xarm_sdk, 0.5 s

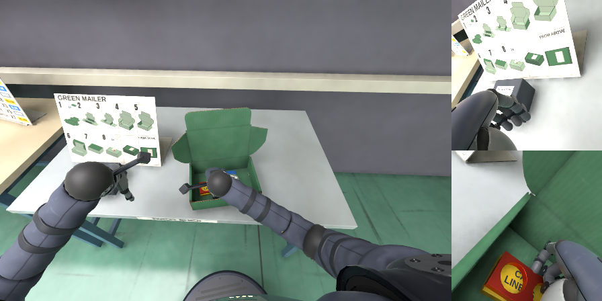R 481 -21 12, 0 0 -100, 100 3 0, 27, tips 17 19 107, 16 76 108, 6 45 62, -10 43 56, -22 42 51. L 443 244 154, 1 0 -100, -88 -48 0, 62, tips 15 -8 124, 21 -85 126, 4 -85 125, -13 -86 122, -28 -88 109. Base. Head -10 48. Camera 128 -14 626, 66 -12 -74, -17 -98 0
right.set_servo_cartesian([480.9, -21.4, 12.4, -179.7, -0.2, 91.9])
right.set_gripper_position(242)
right.move_thumb(16.8, 18.5, 106.6)
right.move_index(16.1, 76.3, 107.6)
right.move_middle(6.1, 45.3, 62.4)
right.move_ring(-9.9, 43.2, 56.1)
right.move_little(-21.8, 41.6, 51.2)
left.set_servo_cartesian([442.6, 244.2, 153.6, -179.8, -0.4, -61.5])
left.set_gripper_position(550)
left.move_thumb(14.9, -8.1, 124.1)
left.move_index(20.8, -85.0, 125.5)
left.move_middle(3.7, -85.5, 125.0)
left.move_ring(-13.0, -86.1, 122.0)
left.move_little(-27.5, -87.9, 109.4)
base.move(0.0, 0.0, 0.0)
head.move(-10.0, 48.1)

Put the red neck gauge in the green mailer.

right.set_servo_cartesian([480.9, -21.4, 14.5, -179.7, -0.2, 91.9])
right.set_gripper_position(289)
right.move_thumb(15.6, 14.1, 109.9)
right.move_index(14.9, 80.0, 111.0)
right.move_middle(6.2, 44.5, 62.9)
right.move_ring(-10.1, 43.5, 55.9)
right.move_little(-21.4, 41.6, 51.2)
left.set_servo_cartesian([442.7, 244.0, 153.7, -179.8, -0.4, -61.5])
left.set_gripper_position(549)
left.move_index(20.7, -85.4, 125.5)
left.move_middle(3.7, -85.6, 125.0)
left.move_ring(-13.0, -86.3, 122.0)
left.move_little(-27.7, -87.2, 109.4)
head.move(-9.9, 48.0)
